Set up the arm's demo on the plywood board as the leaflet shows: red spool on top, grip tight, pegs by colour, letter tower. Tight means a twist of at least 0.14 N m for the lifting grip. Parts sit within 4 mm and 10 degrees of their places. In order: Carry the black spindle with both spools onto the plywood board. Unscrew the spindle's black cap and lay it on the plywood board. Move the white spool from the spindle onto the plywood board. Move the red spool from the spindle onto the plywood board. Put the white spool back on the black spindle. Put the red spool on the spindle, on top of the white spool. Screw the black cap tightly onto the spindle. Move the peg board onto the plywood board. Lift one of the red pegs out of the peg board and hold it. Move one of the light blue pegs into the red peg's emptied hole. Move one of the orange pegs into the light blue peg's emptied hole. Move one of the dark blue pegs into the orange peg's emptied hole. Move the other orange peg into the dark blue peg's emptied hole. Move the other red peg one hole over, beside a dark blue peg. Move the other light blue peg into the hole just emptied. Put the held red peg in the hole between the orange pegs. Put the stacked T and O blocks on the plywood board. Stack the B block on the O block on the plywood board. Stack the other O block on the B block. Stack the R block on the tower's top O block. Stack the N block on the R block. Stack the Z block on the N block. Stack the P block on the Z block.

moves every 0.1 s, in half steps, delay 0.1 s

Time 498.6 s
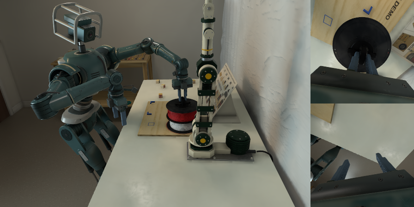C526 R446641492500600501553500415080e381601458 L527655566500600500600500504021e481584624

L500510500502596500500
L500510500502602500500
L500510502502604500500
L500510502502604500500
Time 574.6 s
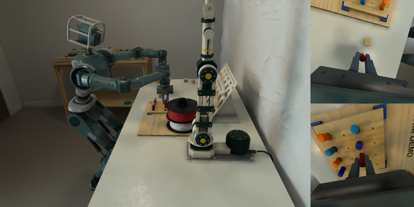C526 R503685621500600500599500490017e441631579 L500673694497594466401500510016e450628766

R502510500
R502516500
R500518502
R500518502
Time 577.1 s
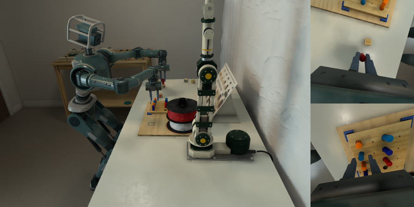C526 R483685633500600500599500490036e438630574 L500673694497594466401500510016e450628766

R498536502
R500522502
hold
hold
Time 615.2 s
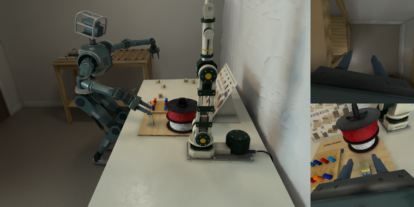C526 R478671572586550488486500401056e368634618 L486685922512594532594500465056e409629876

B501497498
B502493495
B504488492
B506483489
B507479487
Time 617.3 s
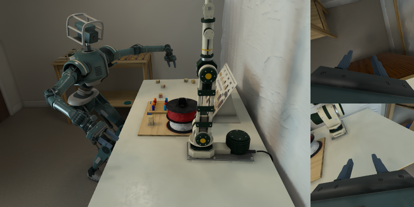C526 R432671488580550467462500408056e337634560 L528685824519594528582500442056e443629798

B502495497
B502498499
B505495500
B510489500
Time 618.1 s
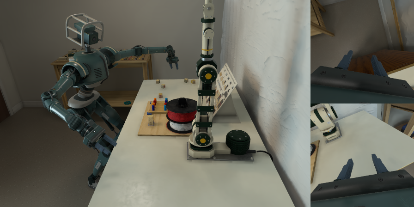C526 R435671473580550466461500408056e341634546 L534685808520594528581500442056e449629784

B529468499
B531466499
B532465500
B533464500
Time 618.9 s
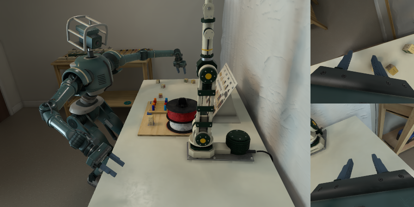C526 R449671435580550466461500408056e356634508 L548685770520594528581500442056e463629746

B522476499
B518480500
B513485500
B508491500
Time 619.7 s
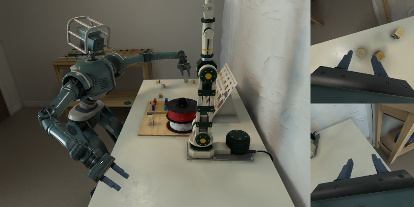C526 R454671422580550466461500408056e360634496 L553685757520594528581500441056e468629734

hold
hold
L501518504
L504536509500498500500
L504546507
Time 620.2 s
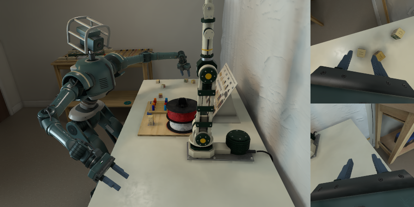C526 R454671422580550466461500408056e360634495 L553687758520594528581500442056e469631733

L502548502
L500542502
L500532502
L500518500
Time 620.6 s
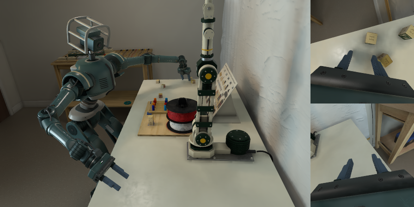C526 R454671422580550466461500408056e360634495 L554697759519594528582500442056e470634731

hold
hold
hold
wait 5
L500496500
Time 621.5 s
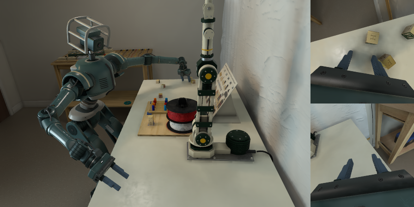C526 R454671422580550466461500408056e360634495 L554698759520594528582500442056e470634731

L498482500
L498468500
L500460500
L502458502
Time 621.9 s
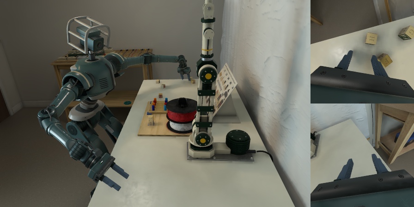C526 R454671422580550466461500408056e360634495 L554691759520594528582500442056e469632732

L508462508505498497500
L516468515510496491500
L531480528523494484500
L545490537532494478500
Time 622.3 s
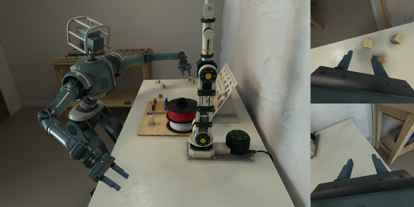C526 R454671422580550466461500408056e360634495 L559685763526588540583500445056e470630731

L542496533529494481500
L528498524521494485500
L515498513512498491500
hold
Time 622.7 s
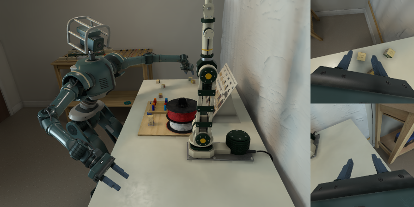C526 R454671422580550466461500408056e360634495 L564685768533579552585500447056e472632728

hold
hold
hold
L502518502
L502536502
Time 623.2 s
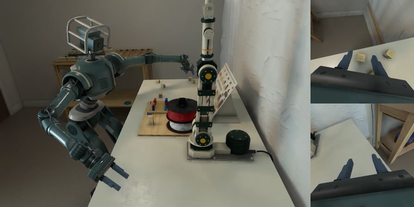C526 R453671422580550466461500408056e360634495 L564686768533579552585500447056e473633728

L502546500
L502546500
L502540500
L502530500
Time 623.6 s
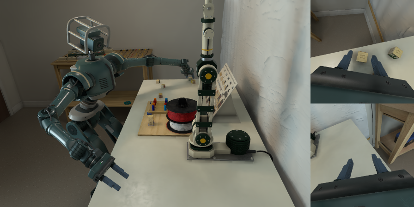C526 R454671422580550466461500408056e360634495 L565696768533579552585500447056e475637725

L500516500
hold
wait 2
L500498500500500500460
L500498500500500500460
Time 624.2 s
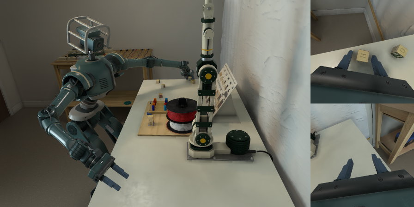C526 R454671422580550466461500408056e360634495 L565698768533579552585500447056e475638724

L498500500500500500460
L500500500500500500460
L500500502500500500462
hold
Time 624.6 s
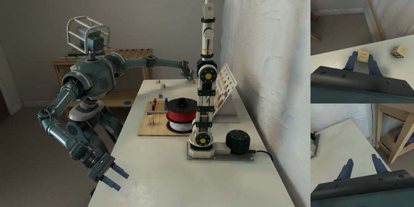C526 R454671422580550466461500408056e360634495 L565698768533579552585500447029e475638724

L500496500
L500478500
L499454496500502500500
L493442479500514500500
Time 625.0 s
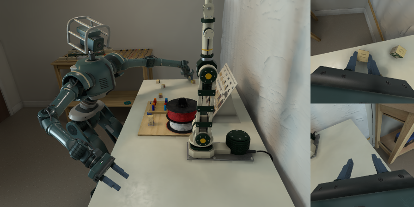C526 R454671422580550466461500408056e360634495 L565693768533579552584500446028e474635726

L487438460500528500500
L478434437500544500500
L471428416500558500500
L468424407500566500500
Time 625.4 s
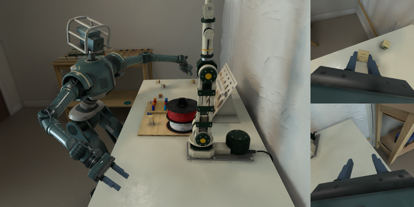C526 R454671422580550466461500408056e360634495 L561680757545579542568500427028e459628741

L468424403500566500500
L467422401498566500500
L465424401498568500500
L463424402500568500500
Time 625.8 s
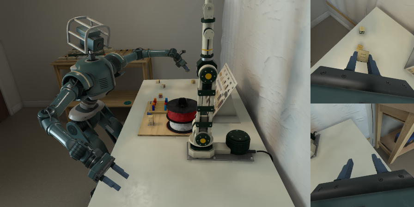C526 R454671422580550466461500408056e360634495 L553661733561579511518500402028e448625748

L463426402500566500500
L460440394500568500500
L453460385500570500500
L452480380500568500500
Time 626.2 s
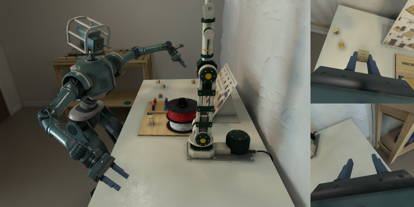C526 R454671422580550466461500408056e360634495 L545649713560579484474500403028e444624749

L449492374500570500500
L447500375500570502500
L446500379500566500500
L443500378500568500500
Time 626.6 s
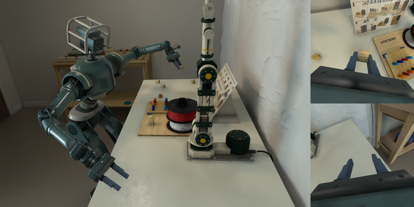C526 R454671422580550466461500408056e360634495 L532647683542579455426501433028e449624747

Re500500498 L442500382500566500500e544498476
L442500382498566500500
L443498384500566500500
L443502386500566502500
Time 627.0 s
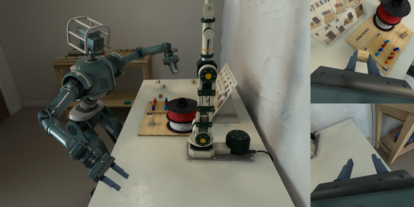C526 R454671422580550466461500408056e360634495 L521647660518579441404501472028e460624740

L442500388500566502500
L442500390500564500500
L442500390500566500500e569500417
L445504394500564500500e567494405
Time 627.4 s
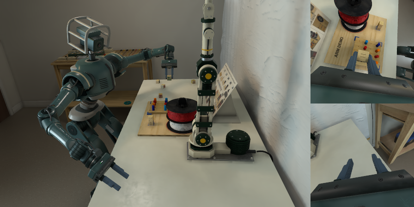C526 R454671422580550466461500408056e360634495 L508647635486579440403500522028e476624724

L443508394500564500500
L444522398500566500500
L449538403500566500500
L450548405500566500500
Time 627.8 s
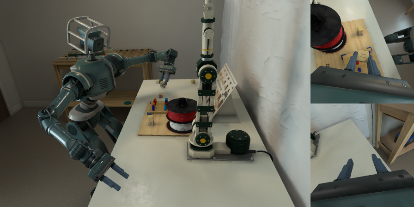C526 R454671422580550466461500408056e360634495 L496651612458579455426500567028e488626699

L452550408500564498500
L452552408500564498500
L454554408500564498500
L457552411500562498500
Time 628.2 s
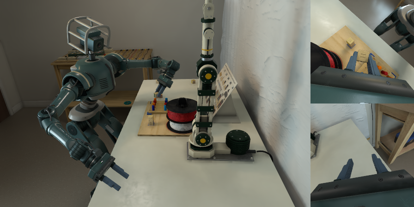C526 R454671422579550466461500408056e360634495 L484663589440579483473500596028e490630667

L458548415500560498500
L469542435500546498500
L481536461500528498500
L492522483500512500500
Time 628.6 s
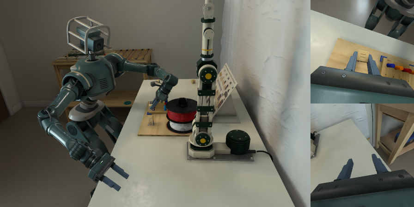C526 R453671422580550466461500408056e360634495 L477673575439579505509500600028e482631641

L499508494
L502500498500500498500
hold
hold
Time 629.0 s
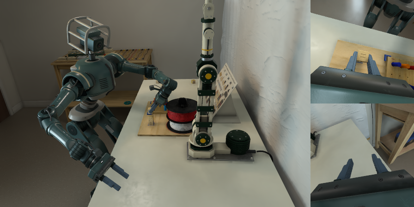C526 R454671422580550466461500408056e360634495 L477674574439579506510500599028e481631639

hold
hold
L502502500
hold
hold
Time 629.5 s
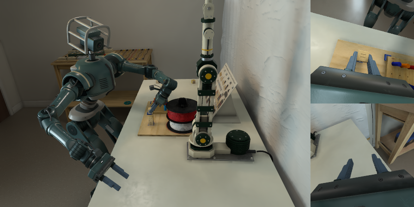C526 R454671422580550466461500408056e360634495 L477674574439579506510500599028e481632639

hold
L496510501
L492522502500502500500
L494524501
L498518500
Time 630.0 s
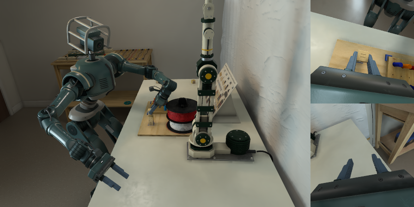C526 R454671422580550466461500408056e360634495 L476677574439579507511500599028e481634640

L500514500
L502512500
hold
L500508502
